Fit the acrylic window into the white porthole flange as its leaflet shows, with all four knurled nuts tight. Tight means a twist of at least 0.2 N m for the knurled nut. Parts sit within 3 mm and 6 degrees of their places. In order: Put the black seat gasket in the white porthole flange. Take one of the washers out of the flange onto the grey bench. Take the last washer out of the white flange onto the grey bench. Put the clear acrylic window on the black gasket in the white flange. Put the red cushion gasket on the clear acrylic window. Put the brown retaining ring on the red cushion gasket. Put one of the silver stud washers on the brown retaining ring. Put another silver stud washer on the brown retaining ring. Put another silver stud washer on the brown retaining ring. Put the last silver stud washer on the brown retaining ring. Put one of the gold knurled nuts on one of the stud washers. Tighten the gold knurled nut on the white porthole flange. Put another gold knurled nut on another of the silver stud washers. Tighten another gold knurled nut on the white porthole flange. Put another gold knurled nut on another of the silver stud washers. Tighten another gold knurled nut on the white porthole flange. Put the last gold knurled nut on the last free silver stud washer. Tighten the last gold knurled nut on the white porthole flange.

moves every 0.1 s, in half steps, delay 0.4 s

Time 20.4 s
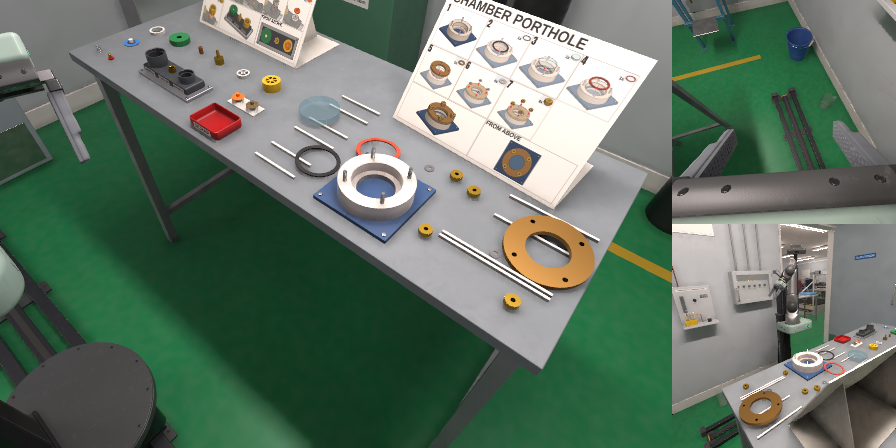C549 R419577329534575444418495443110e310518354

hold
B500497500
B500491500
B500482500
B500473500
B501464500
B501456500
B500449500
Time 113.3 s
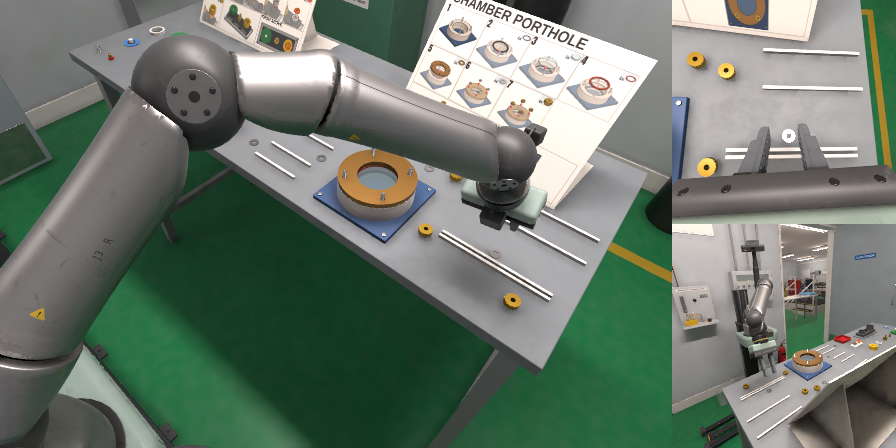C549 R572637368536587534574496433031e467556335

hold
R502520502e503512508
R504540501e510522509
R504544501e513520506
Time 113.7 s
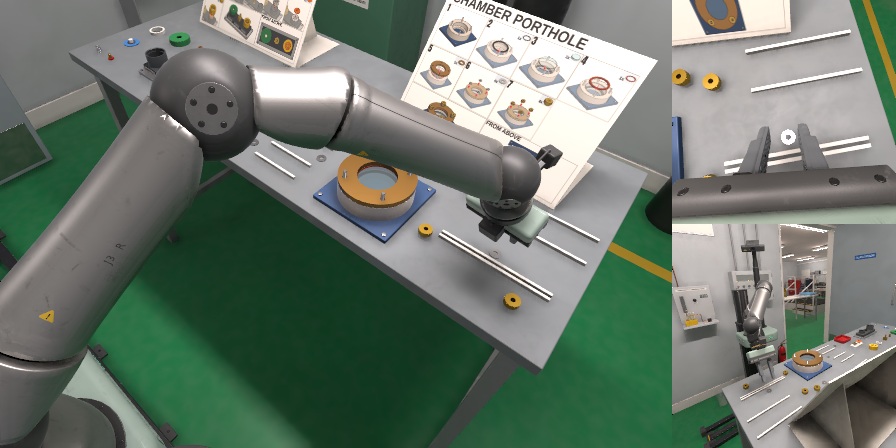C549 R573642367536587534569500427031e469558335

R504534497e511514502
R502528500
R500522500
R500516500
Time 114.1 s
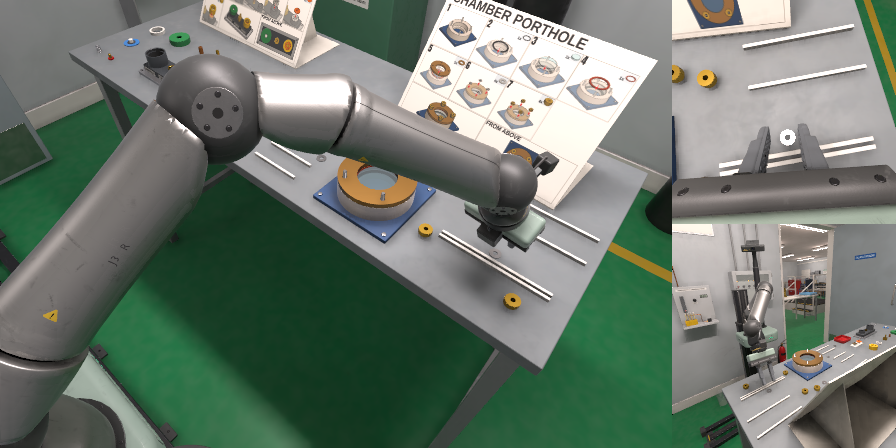C549 R574647368536587534569500427031e470561336

R500512500
R500510500
R500506500
R500504500
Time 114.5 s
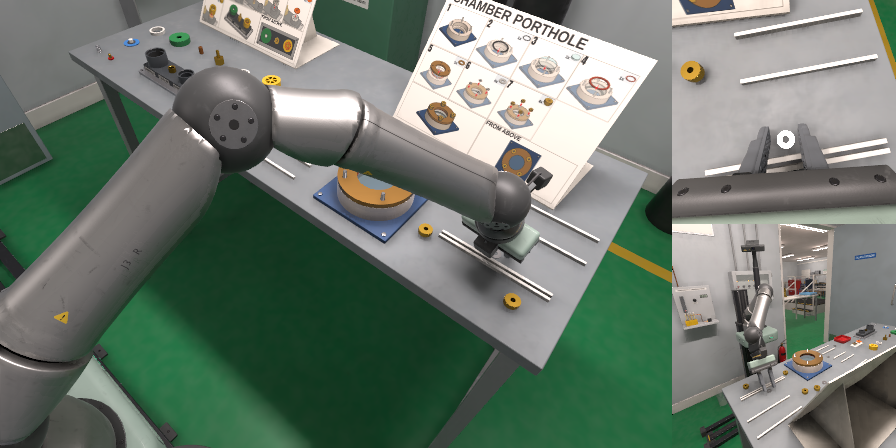C549 R574653368536587534569500428031e472563336

R500504500500500500487
hold
hold
hold
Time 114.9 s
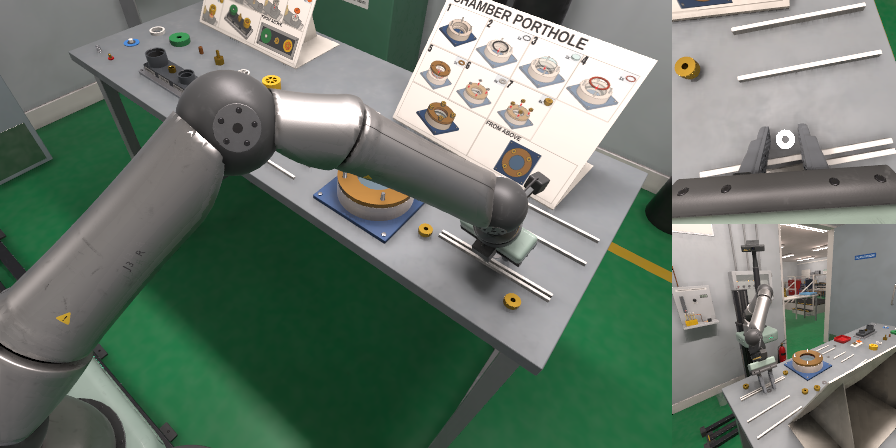C549 R574654368536587534569500428031e472564336

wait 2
R500476500
R500444500
R494414503500498500500
R486404513500496500500
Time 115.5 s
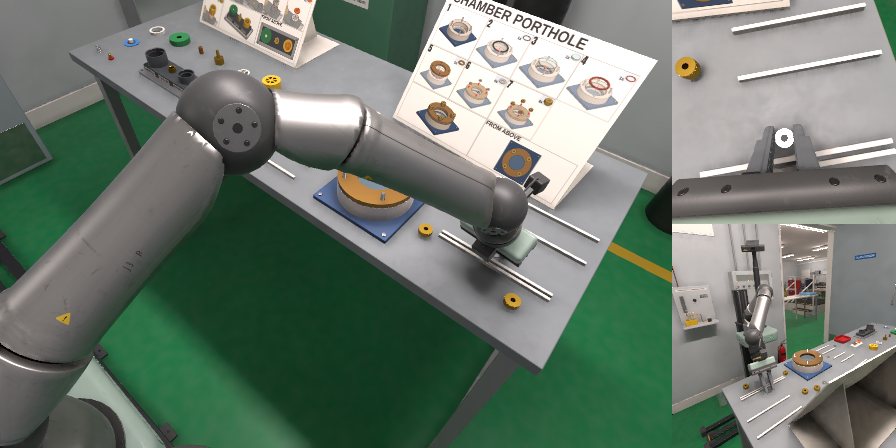C549 R574654368536586535569500428020e472564336

R463416533500492500500
R442436550498488500500
R425466563498486500500
R418490567500484502500e446476517
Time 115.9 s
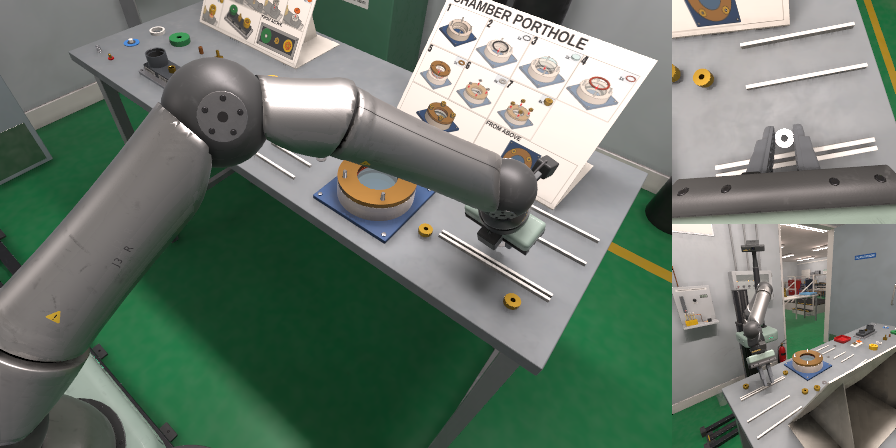C549 R573641368536586535570500428020e467557335

R415498571500482502500
R415500571500482500500
R415500571500482500500
R420502566500482500500
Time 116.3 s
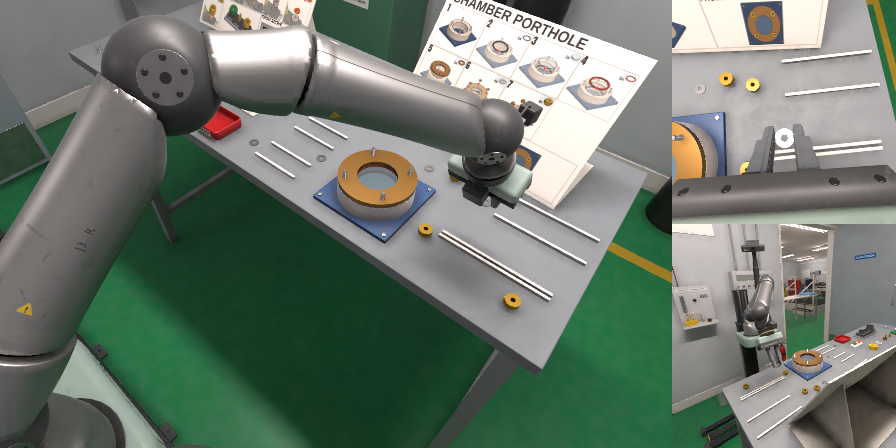C549 R560629380533587538576500435020e456550337

R441512548500488500500
R464522528500492500500
R484516515
hold
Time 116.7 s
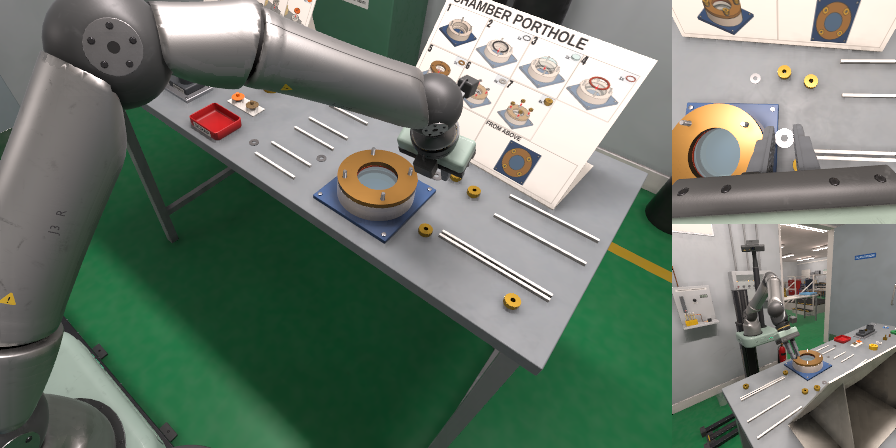C549 R539629397526587542585500447020e446546340

hold
hold
hold
R506506509
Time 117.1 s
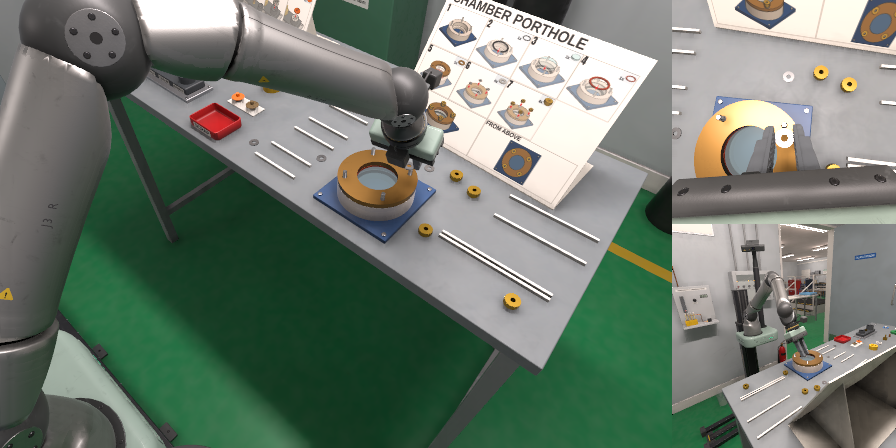C549 R535632402525587543587500450020e444546341

R511514518
R511516518
R508512511
R503510506
R501510504
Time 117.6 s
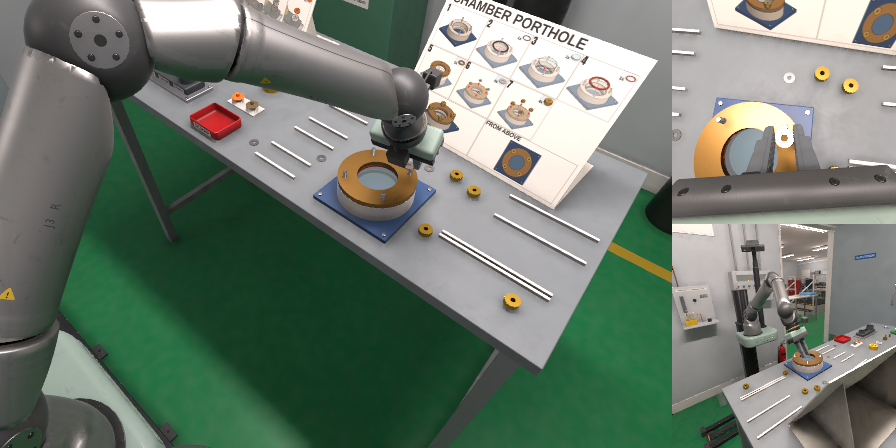C549 R536634404525587543587500450020e446548343

R500508500
R502508500
R500510500
R500514500
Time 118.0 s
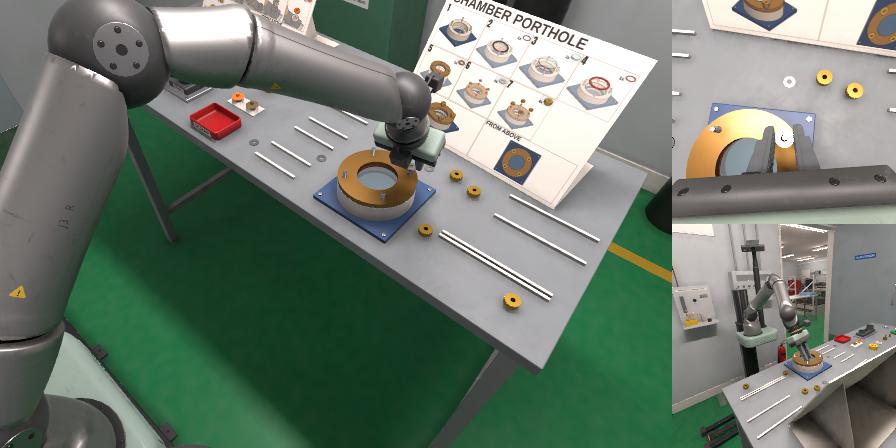C549 R537636405525587543587500450020e447550344

R500514500
R500512500
R500508500
R500506500
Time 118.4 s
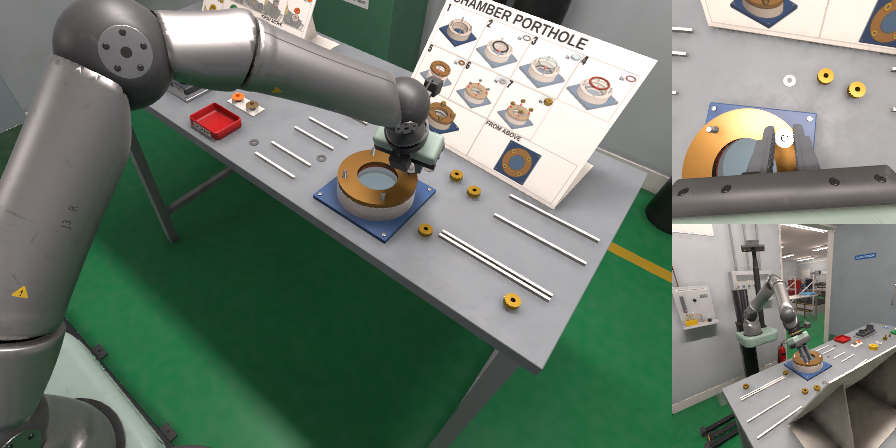C549 R537639405525587543587500450020e448551344

hold
hold
R500502500500500500509
hold
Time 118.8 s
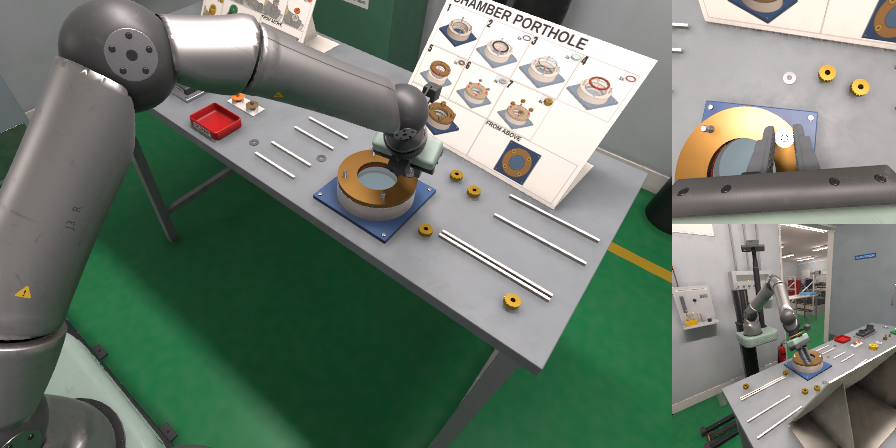C549 R537640405525587543587500450020e448551344

hold
hold
R501490504
R506468509498498502500
R521460531496496503500
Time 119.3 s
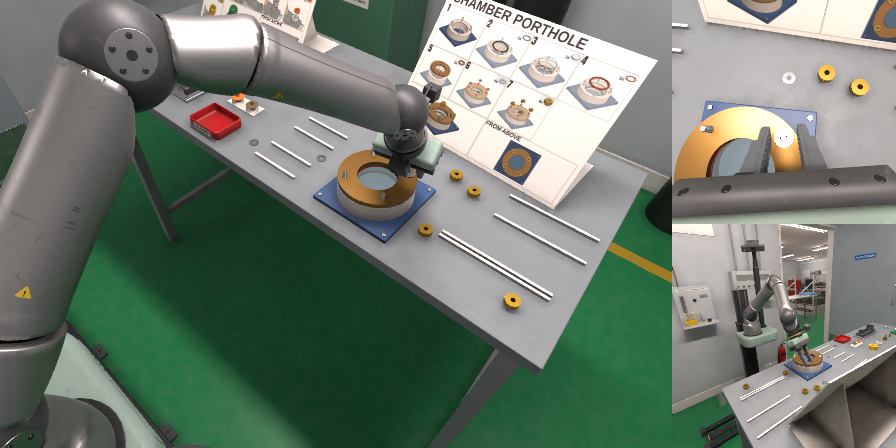C549 R537640405525586543587500450029e448551344

R544478559494496503505
R555502576492494503500
R553512572492494503497
R542518558494496503500
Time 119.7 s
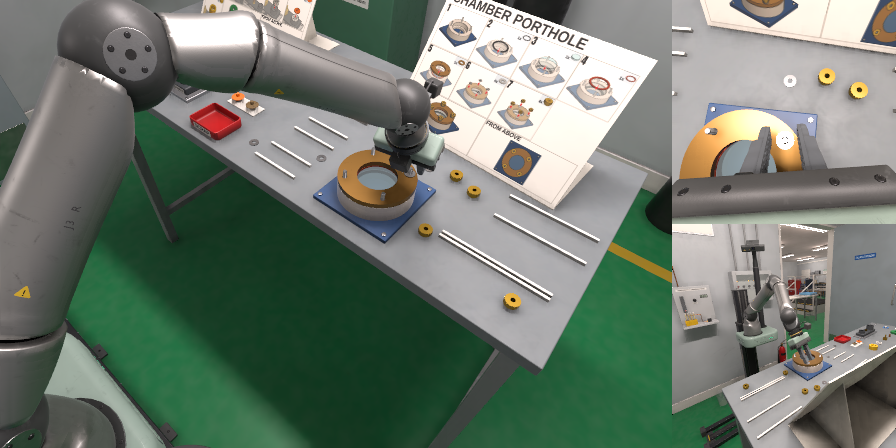C549 R538636407524587543587500451029e449553345

R524532536496498503500
R511538516
R503520506
R502506502
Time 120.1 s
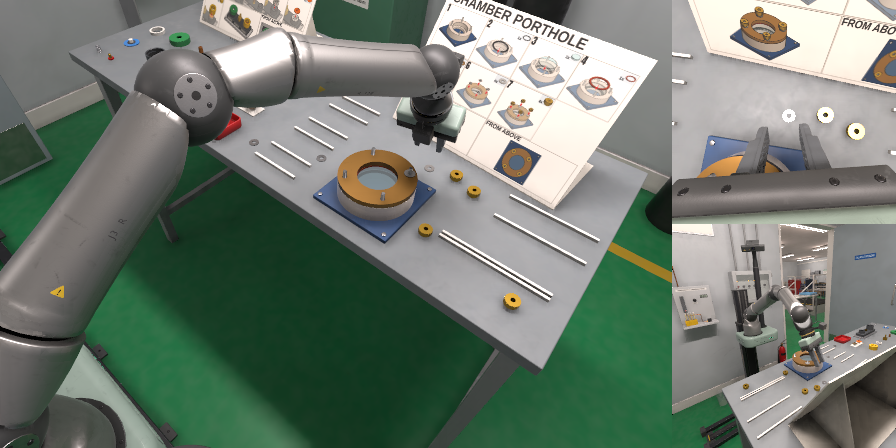C549 R549636422520590539589500455031e464575351

hold
hold
R500520500
R500540500
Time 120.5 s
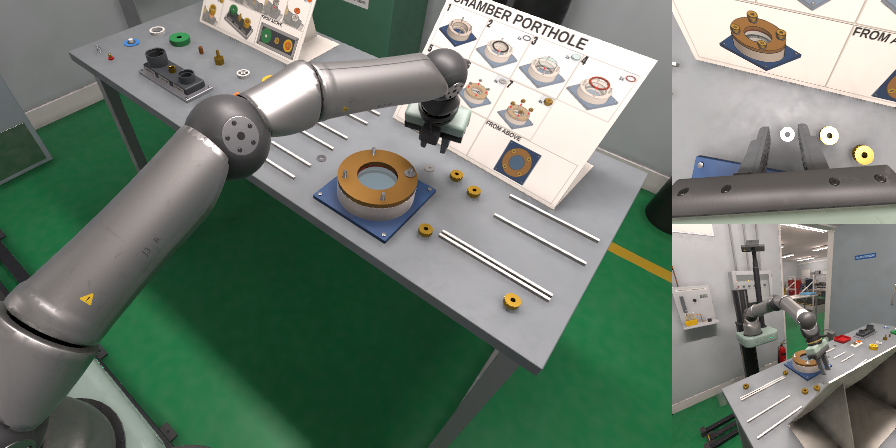C549 R552642425519591538589500455031e467580351

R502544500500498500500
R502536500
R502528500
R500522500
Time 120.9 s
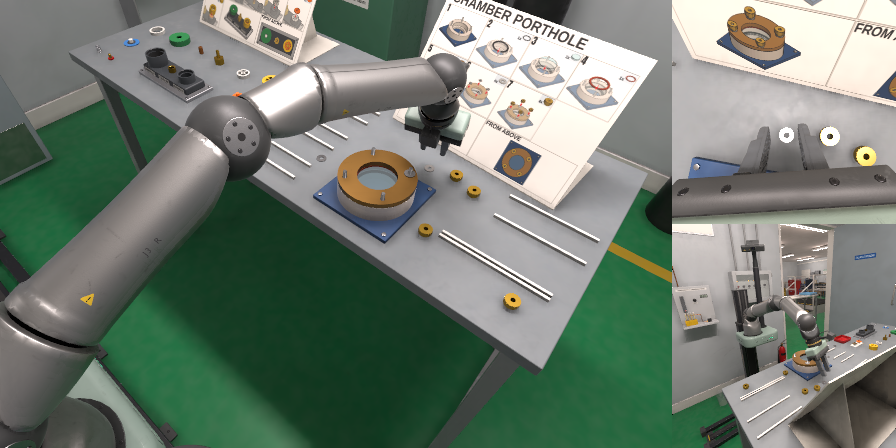C549 R552646425519591538589500455031e467581352

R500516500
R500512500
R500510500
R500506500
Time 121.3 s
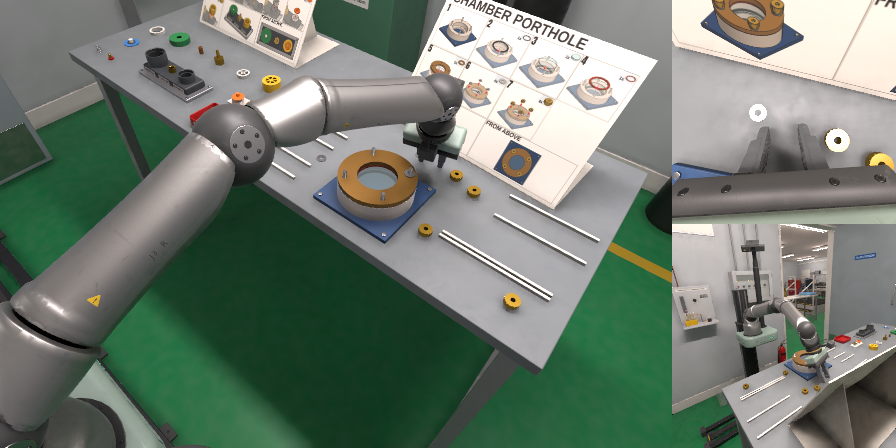C549 R552653425518591538590500456031e467584352

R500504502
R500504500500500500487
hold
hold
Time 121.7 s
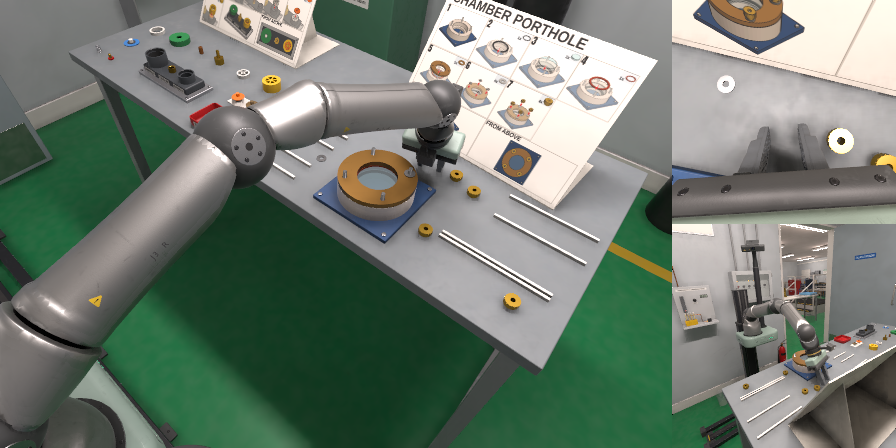C549 R552655425519591538590500456031e467585353

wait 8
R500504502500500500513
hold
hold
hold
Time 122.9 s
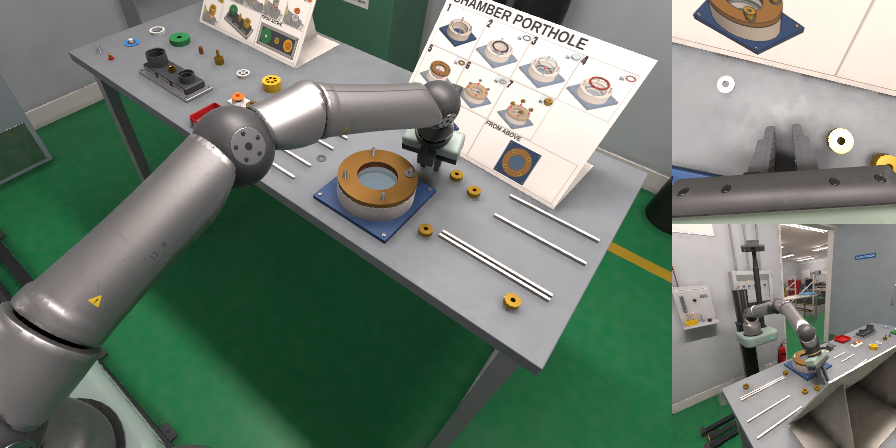C549 R552655425519591538590500456018e467585353

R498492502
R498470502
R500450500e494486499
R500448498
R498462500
